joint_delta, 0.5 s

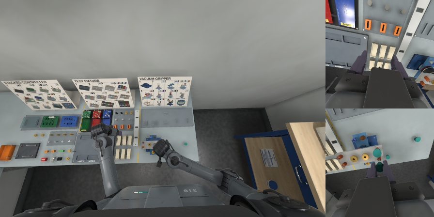R joints -4 16 -65 114 19 -98 47, 196 5 195, 0 0 -100, 0 -100 0, 22. L joints -18 -7 21 111 -1 -91 -21, 299 349 155, 0 0 -100, 0 -100 0, 71. Torso joints 726. Base. Camera 212 -1 980, 31 -1 -95, -3 -100 0

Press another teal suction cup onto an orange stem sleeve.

R490496508478500525491490 L500499501500500500499500 B500500500
